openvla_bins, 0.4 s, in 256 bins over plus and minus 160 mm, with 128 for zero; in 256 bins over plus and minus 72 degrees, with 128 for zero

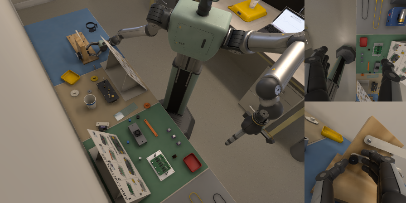R -496 -397 1662, -85 45 -28, -39 -89 -24, 31, tips 0 -26 145, 23 23 147, 0 23 147, -23 23 147. L 395 150 932, -8 53 84, -87 37 -32, 126, tips 0 76 145, 23 -74 147, 0 -74 147, -23 -74 147. Base. Camera 2160, 8 -53 -84

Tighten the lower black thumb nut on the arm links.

127 130 128 128 128 128 44 128 128 128 128 123 128 128 123 128 128 123 128 128 128 128 128 128 128 255 128 128 128 128 128 128 128 128 128 128 128 128 128 128 128
